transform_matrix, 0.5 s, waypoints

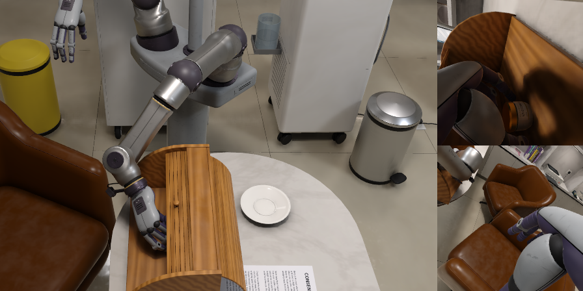R 471 -20 298, 0 0 -100, 86 51 0, 106, tips 16 -12 136, 28 115 137, 6 116 138, -18 116 134. L 625 551 39, -46 49 -74, -69 -72 -6, 31, tips 16 -14 137, 26 -87 138, 6 -36 98, -11 -30 88. Camera 1242 1202 1228, -56 -46 -68, -68 73 6
right matrix: -0.514 0.858 0.000 0.471 0.858 0.514 0.004 -0.020 0.004 0.002 -1.000 0.298; gripper: 0.106; thumb: 0.016 -0.012 0.136; index: 0.028 0.115 0.137; middle: 0.006 0.116 0.138; ring: -0.018 0.116 0.134
left matrix: 0.564 -0.688 -0.456 0.625 -0.486 -0.724 0.490 0.551 -0.668 -0.055 -0.742 0.039; gripper: 0.031; thumb: 0.016 -0.014 0.137; index: 0.026 -0.087 0.138; middle: 0.006 -0.036 0.098; ring: -0.011 -0.030 0.088

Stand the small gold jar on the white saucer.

left matrix: 0.565 -0.688 -0.456 0.625 -0.486 -0.724 0.490 0.551 -0.667 -0.055 -0.743 0.039; gripper: 0.019; thumb: 0.016 -0.023 0.137; index: 0.024 -0.078 0.138; middle: 0.005 -0.037 0.099; ring: -0.011 -0.030 0.089
